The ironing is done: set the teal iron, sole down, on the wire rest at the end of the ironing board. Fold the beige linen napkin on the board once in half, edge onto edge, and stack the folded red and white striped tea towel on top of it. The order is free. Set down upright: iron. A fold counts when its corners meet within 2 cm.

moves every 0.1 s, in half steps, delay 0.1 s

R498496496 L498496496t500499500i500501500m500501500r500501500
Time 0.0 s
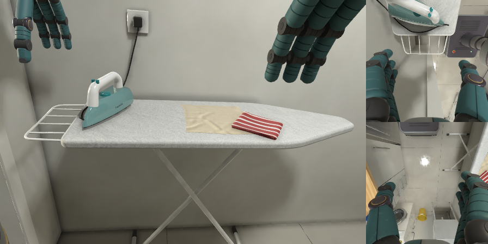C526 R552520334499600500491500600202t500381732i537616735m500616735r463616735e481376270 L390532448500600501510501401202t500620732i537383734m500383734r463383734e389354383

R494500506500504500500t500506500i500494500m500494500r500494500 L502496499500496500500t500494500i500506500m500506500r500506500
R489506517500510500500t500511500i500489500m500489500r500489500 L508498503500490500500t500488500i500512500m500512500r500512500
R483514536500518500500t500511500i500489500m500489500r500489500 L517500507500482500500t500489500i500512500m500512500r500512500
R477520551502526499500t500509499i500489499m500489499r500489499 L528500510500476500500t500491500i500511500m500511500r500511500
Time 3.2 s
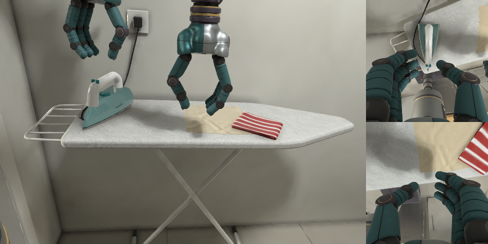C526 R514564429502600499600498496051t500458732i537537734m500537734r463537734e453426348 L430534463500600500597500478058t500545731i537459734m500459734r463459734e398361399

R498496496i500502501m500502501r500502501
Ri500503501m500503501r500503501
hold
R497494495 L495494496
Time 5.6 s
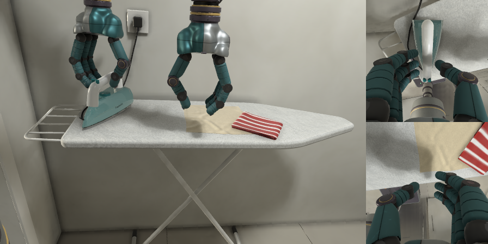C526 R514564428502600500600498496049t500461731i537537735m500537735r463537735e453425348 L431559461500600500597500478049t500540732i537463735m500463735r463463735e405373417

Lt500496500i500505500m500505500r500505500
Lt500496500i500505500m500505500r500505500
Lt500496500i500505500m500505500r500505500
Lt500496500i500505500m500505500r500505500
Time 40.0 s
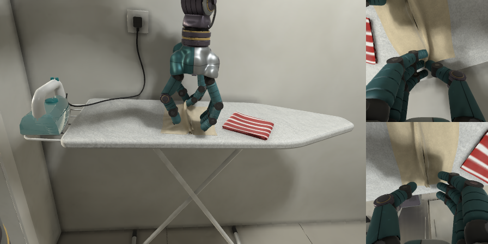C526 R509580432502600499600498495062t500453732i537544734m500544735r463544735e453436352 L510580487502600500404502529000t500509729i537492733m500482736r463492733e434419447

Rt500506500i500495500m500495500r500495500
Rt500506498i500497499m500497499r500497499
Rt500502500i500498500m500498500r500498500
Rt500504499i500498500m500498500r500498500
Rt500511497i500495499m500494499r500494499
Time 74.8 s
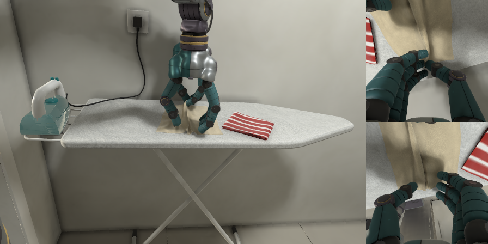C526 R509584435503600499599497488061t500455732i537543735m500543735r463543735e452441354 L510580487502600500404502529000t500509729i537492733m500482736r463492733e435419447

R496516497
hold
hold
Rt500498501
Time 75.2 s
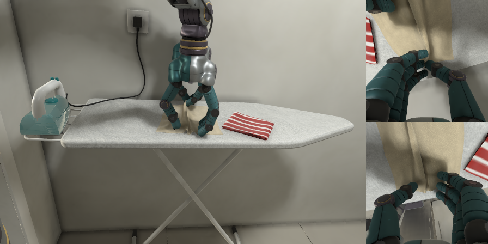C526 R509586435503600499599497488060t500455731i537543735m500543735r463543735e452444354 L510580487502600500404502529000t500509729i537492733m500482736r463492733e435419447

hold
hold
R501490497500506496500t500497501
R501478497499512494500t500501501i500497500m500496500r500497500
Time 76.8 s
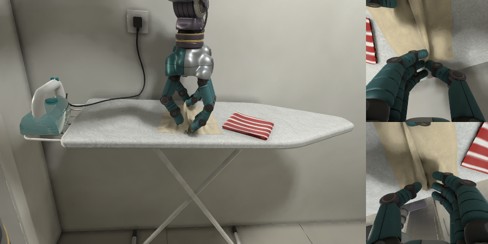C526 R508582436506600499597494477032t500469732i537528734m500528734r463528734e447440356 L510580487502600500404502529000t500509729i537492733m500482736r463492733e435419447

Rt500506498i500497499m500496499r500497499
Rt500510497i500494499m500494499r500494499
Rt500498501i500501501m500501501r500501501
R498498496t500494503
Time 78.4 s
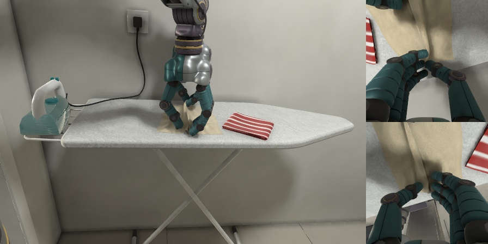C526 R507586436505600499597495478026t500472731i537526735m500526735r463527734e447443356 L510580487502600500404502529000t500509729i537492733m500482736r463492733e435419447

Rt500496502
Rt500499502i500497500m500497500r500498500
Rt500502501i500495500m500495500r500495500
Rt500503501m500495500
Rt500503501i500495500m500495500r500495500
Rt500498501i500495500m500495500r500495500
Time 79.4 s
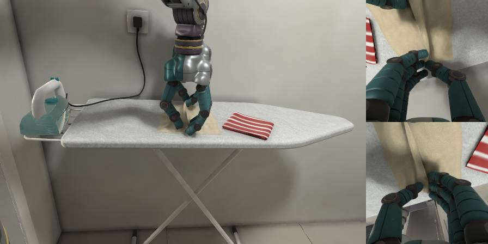C526 R507586436505600499597495478015t500473731i537517735m500517735r463517734e448443356 L510580487502600500404502529000t500509729i537492733m500482736r463492733e435419447

Ri500495500m500494500r500495500
Ri500495500m500494500r500495500
Ri500495500m500494500r500495500
Ri500495500m500495500r500495500
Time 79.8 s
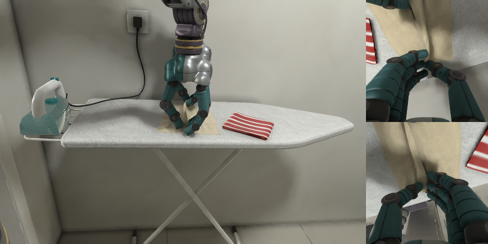C526 R507586436505600499597495478009t500473731i537511735m500510735r463512735e448443356 L510580487502600500404502529000t500509729i537492733m500482736r463492733e435419447

Ri500495500r500495500
Rt500507498i500496498m500496498r500497498
Rt500516495i500493496m500492496r500493496
Rt500523491i500490495m500489494r500490495
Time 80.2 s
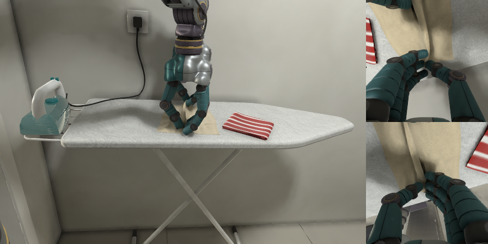C526 R507586436505600499597495478003t500474731i537505734m500505735r463506734e448443356 L510580487502600500404502529000t500509729i537492733m500482736r463492733e435419447

Rt500519493r500492497
Rm500489495
hold
Rt500516494r500499500
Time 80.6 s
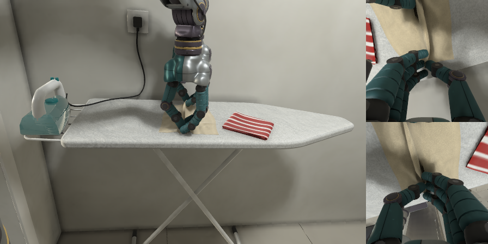C526 R506587436505600499597495477000t500482729i537496730m500506734r463497730e447443356 L510580487502600500404502529000t500509729i537492733m500482736r463492733e435419447

Ri500499500
Rm500487495r500499500
Rt500516493i500498500r500499500
hold
Rr500499500
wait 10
R505494493t500514494i500501500m500488495r500501500
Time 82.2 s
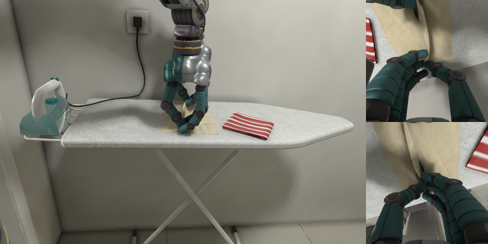C526 R506587436506600499597494477000t500483729i537494730m500506734r463495730e447443356 L510580487502600500404502529000t500509729i537492733m500482736r463492733e435419447

R508484494t500511496i500502501m500489496r500502501
R513476495500496500500t500508497i500503501m500490496r500503501
R512470496499492503500t500504499i500504502m500490496r500503502
R509472495500490504500
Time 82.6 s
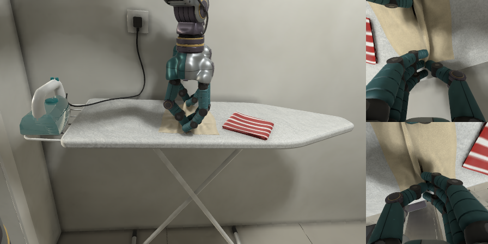C526 R509584436506600499598494479000t500487728i537496730m500507735r463497731e448442356 L511580487502600500404502529000t500509729i537492733m500482736r463492733e435419447

R506480494500492504500t500502499i500503501r500502501
R505488497501496502500t500502500i500502501m500492497
R501492497t500502500r500501501
Rt500502500i500505501m500496497r500505501
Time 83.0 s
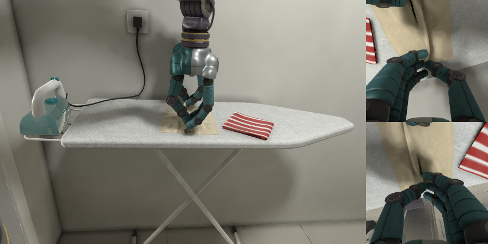C526 R510581435504600499599496484000t500485729i537499732m500508736r463499732e451441354 L510580487502600500404502529000t500509729i537492733m500482736r463492733e434419447

Rt500502499
hold
Rt500497501i500504501m500497498r500504501
Rt500494502i500504501m500499498r500504501
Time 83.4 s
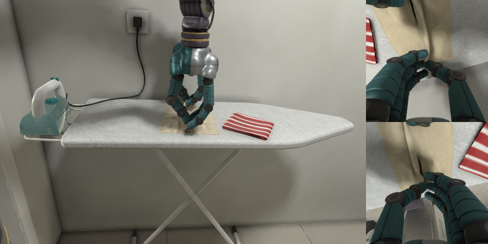C526 R510581435504600499599496484000t500486729i537504733m500509736r463504733e451440354 L510580487502600500404502529000t500509729i537492733m500482736r463492733e434419447

hold
Rm500499499
Rt500501500i500499500m500497499r500499500
Rt500505498i500497499m500496499r500497499
Rt500501502i500502501m500501501r500502501
Rt500502502
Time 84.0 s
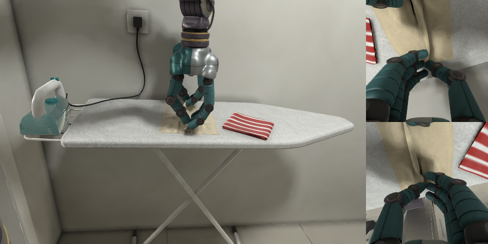C526 R510581435504600499599496484000t500482730i537506734m500507734r463506734e451440354 L510580487502600500404502529000t500509729i537492733m500482736r463492733e435419447

hold
R496496497500498500500t500497500i500511500m500509500r500510500
R494494497500496500500t500491500i500515500m500515500r500515500
R493496495t500499500i500506500m500505500r500506500
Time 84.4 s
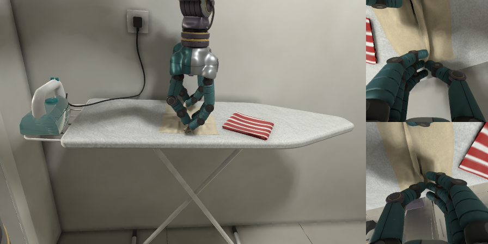C526 R510581435504600499599496484000t500482732i537510734m500511735r463510734e451440354 L510580487502600500404502529000t500509729i537492733m500482736r463492733e435419447

R493498495t500496500i500506501m500506500r500506501
R493502495t500497500i500503500m500503500r500504500
Rt500490500i500510500m500509500r500510500
Rt500486500i500513500m500513500r500513500
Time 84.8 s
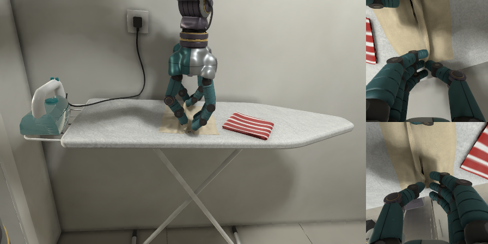C526 R509581435504600499599496486016t500477732i537521735m500521735r463521735e450440354 L510580487502600500404502529000t500509729i537492733m500482736r463492733e435419447

Rt500483500i500517500m500517500r500516500
Rt500482500i500518500m500518500r500518500
Rt500485500i500515500m500515500r500515500
Ri500509500
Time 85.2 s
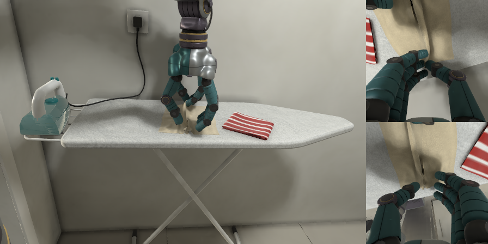C526 R509581435504600499599496485051t500460732i537539735m500539735r463538735e450440354 L510580487502600500404502529000t500509729i537492733m500482736r463492733e435419447

hold
hold
hold
R498502496
R496514497
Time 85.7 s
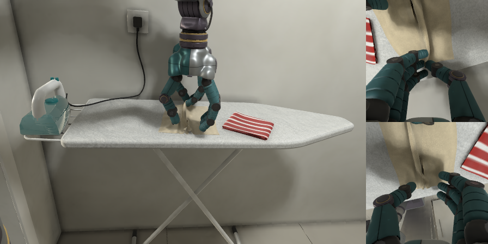C526 R509582435504600499599496485069t500450732i537547735m500547735r463547735e450440354 L510580487502600500404502529000t500509729i537492733m500482736r463492733e435419447

R496524497
R496526497
R496520497
R496508497
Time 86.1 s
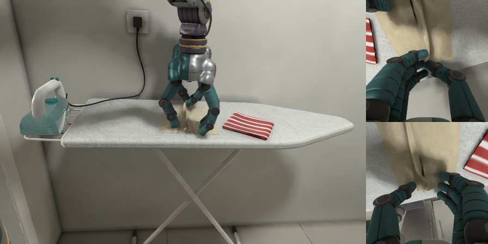C526 R509586435503600499599496485069t500451732i537547735m500548735r463547735e451443355 L510580487502600500404502529000t500509729i537492733m500482736r463492733e435419447

R498508496
hold
Rt500498501
Rt500503501i500495500m500495500r500495500
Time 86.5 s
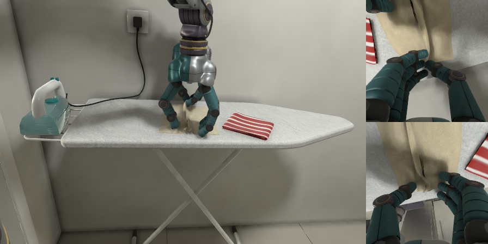C526 R508586435502600499599498486068t500452732i537547735m500548735r463547735e452444354 L510580487502600500404502529000t500509729i537492733m500482736r463492733e435419447

Rt500509501i500490500m500489500r500490500
Rt500511500i500488500m500487500r500488500
Rt500503500i500499500m500498500r500499500
Rt500513497i500495499m500495499r500495499
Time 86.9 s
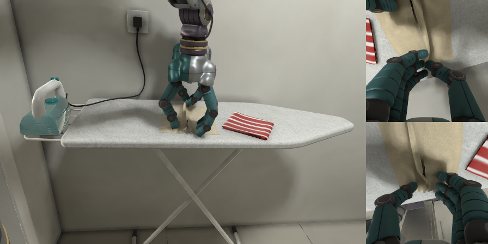C526 R508586435501600499599499486055t500455732i537539735m500538735r463539735e452444354 L510580487502600500404502529000t500509729i537492733m500482736r463492733e435419447

Rt500522494i500491497m500491497r500491497
Rt500526493i500487497m500488497r500487497
Rt500520494i500490498m500490498r500490498
Rt500513497i500492499m500492499r500492499
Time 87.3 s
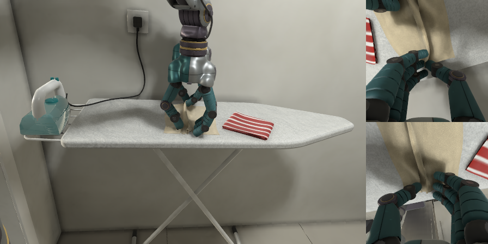C526 R508587435502600499599498486029t500473728i537530732m500530733r463530732e452444355 L510580487502600500404502529000t500509729i537492733m500482736r463492733e435419447

Rt500508498i500492499m500492499r500493499
Rt500507499i500493499m500492499r500493499
Rt500506499i500494499m500493499r500494499
Rt500505500i500495500m500494500r500495500
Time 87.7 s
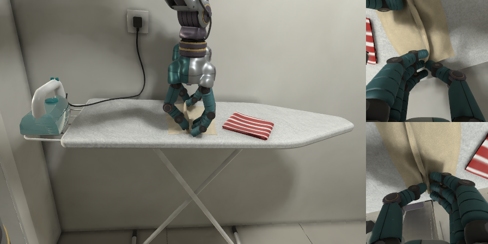C526 R509588435503600499599496485006t500486724i537520731m500520731r463521731e451444355 L510580487502600500404502529000t500509729i537492733m500482736r463492733e435419447

Rt500505500i500495500m500495500r500495500
Rt500505500i500495500m500495500r500495500
Rt500506499i500495500m500494499r500495500
Rt500507498i500496500m500492499r500496500
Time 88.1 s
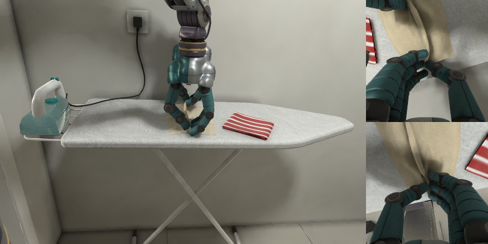C526 R509587435504600499599496485000t500490725i537514731m500517732r463514731e451444355 L510580487502600500404502529000t500509729i537492733m500482736r463492733e435419447

Rt500508497i500496499m500491498r500496499
Ri500496500m500490498r500496500
Rt500509497i500497500r500497500
Rm500489497r500498500
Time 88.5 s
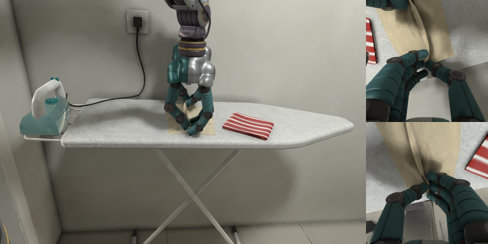C526 R508587435504600499599496485000t500490726i537509730m500517733r463509730e450444355 L510580487502600500404502529000t500509729i537492733m500482736r463492733e435419447

Rt500510496i500498500r500498500
Rt500511496i500498500m500488497r500498500
Ri500498499
Rt500511495i500498499m500487496r500498499
Rt500512495i500498500m500486496
Ri500498500r500498500
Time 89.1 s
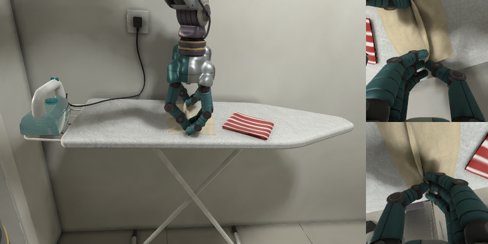C526 R508587435504600499599496485000t500491728i537505730m500517734r463505730e450444355 L510580487502600500404502529000t500509729i537492733m500482736r463492733e435419447

hold
R500498496t500510496i500500501m500487496r500500501
R503488496501498502500t500508497i500501501
R504480495t500507497m500488497r500501501
R506470494r500501501
R504470495500498500500t500506498i500501501
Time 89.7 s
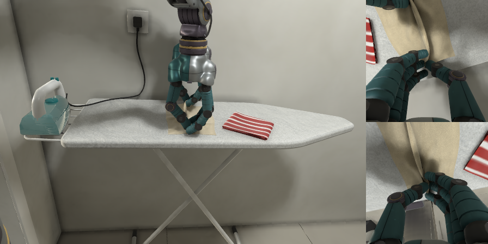C526 R509585435503600499599497486000t500491728i537505731m500517735r463505731e451442354 L511580487502600500404502529000t500509729i537492733m500482736r463492733e435419447

R504472495
R503480496
R501488497
hold
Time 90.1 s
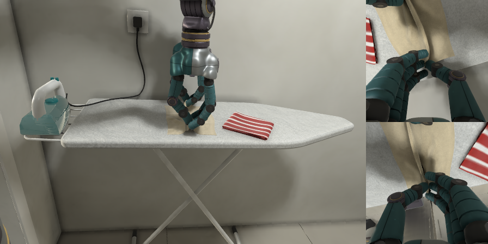C526 R510581435503600500599497487000t500490729i537506732m500517736r463506732e451439353 L510580487502600500404502529000t500509729i537492733m500482736r463492733e435419447

hold
hold
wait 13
R501482497 L502482499
R505468497 L506466499
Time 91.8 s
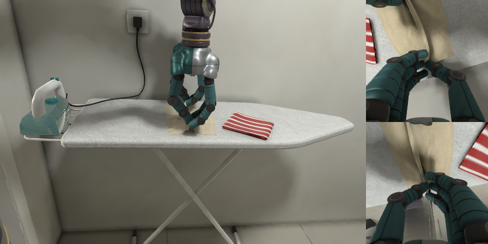C526 R510581435503600499599497487000t500490729i537506732m500517736r463506732e451440353 L510580487502600500404502529000t500509729i537492733m500482736r463492733e435419447

R514456497 L514454497
R520458496501498502500 L519454497
R531460499 L529456498
R538462500499496503500 L534456500
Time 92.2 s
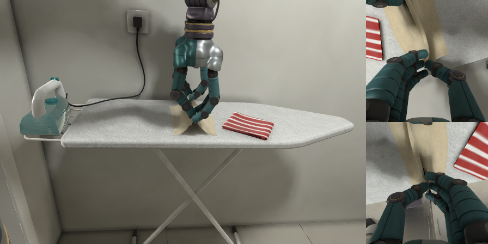C526 R513574435503600500599497488000t500490729i537506732m500517736r463506732e453436352 L513573487503600500404503529000t500509729i537492733m500482736r463492733e435415445

R542464498498496501500 L538456500
R542466498500496500500 L537456501
R542464498500496500500 L538456500
R540466499 L536456499
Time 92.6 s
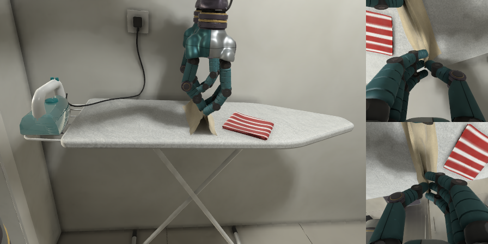C526 R522567435502600499600498490000t500490729i537506732m500517736r463506732e459439350 L521565487502600499404503529000t500509729i537492733m500482736r463492733e437414443

R535472497500498500500 L531462499
R526480498 L524470499e514514501
R512486498502498499500 L512484498e509516504
Le506516506
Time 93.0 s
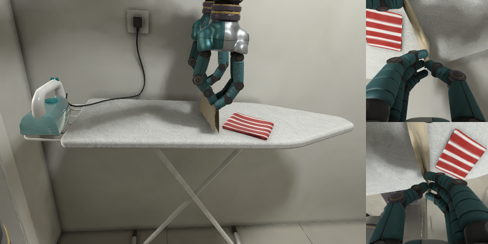C526 R529562435502600499600498492000t500490729i537506732m500517736r463506732e464444348 L528558488502600499404502529000t500509729i537492733m500482736r463492733e440413442

hold
hold
hold
hold
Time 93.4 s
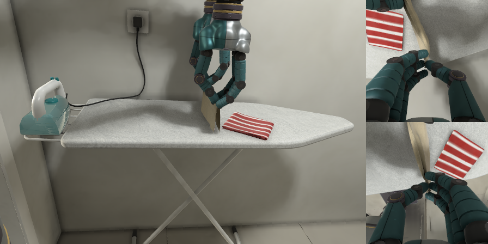C526 R530561436502600499600498493000t500490729i537506732m500517736r463506732e464443348 L528557488502600499404502529000t500509729i537492733m500482736r463492733e440414442

hold
hold
hold
hold
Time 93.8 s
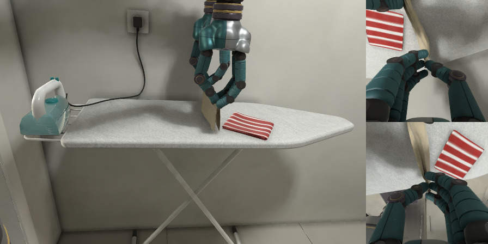C526 R530561436502600499600498493000t500490729i537506732m500517736r463506732e464443348 L528557488502600500404503529000t500509729i537492733m500482736r463492733e440414442

hold
hold
hold
R486502496 L484504499
R472510494 L471512497
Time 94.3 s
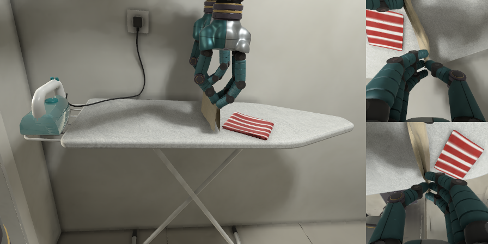C526 R530561436502600499600498493000t500490729i537506732m500517736r463506732e464443348 L528557488503600500404503529000t500509729i537492733m500482736r463492733e440414442

R463516495 L462520497
R461518495 L461518495
R461520495 L461520495
R459522495 L460524496
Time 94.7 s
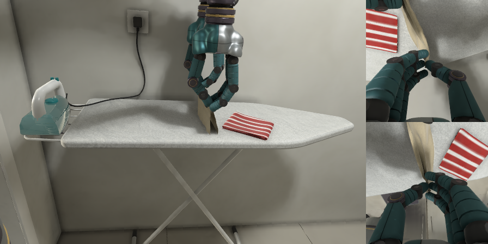C526 R523566435502600500600498493000t500490729i537506732m500517736r463506732e459439350 L521562488503600500404503529000t500509729i537492733m500482736r463492733e436412443

R458520493 L457526496
R457522496 L457526496
R459522495 L456526494
R458524493 L457528496
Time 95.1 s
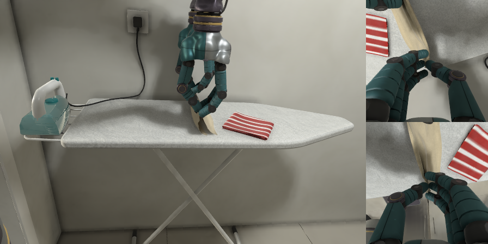C526 R516570435502600500600498493000t500490729i537506732m500517736r463506732e456436351 L514568487503600500404503529000t500509729i537492733m500482736r463492733e434412444

R459524495 L461528495
R461526495 L463528495
R464526496 L464528496
R466524495 L467526497
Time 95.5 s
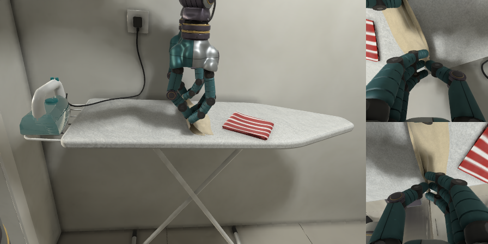C526 R508576435502600500600498493000t500490729i537506732m500517736r463506732e451435352 L506574487503600500404503529000t500509729i537492733m500482736r463492733e431413445

R468522494e481520512 L469526496e490522515
R470522495 L469526494e490524515
R471522497 L473524496
R476516497 L478518496
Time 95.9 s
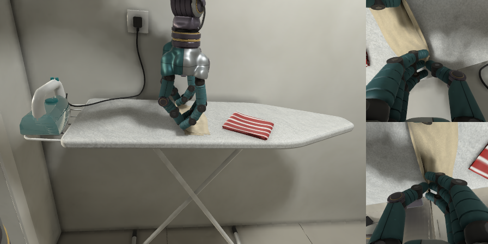C526 R502582434502600499600498493000t500490729i537506732m500517736r463506732e447436354 L500581487502600500404502529000t500509729i537492733m500482736r463492733e428415447

R484508495 L485508497
hold
hold
L499496498
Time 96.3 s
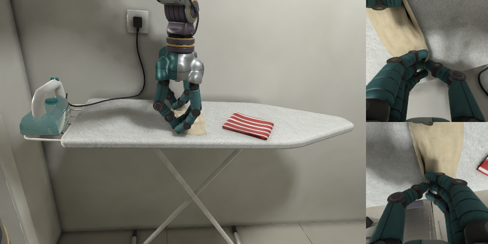C526 R499585434502600499600498493000t500490729i537506732m500517736r463506732e445436355 L497584486503600500404503529000t500509729i537492733m500482736r463492733e428416448

R499496498
hold
hold
L499496498
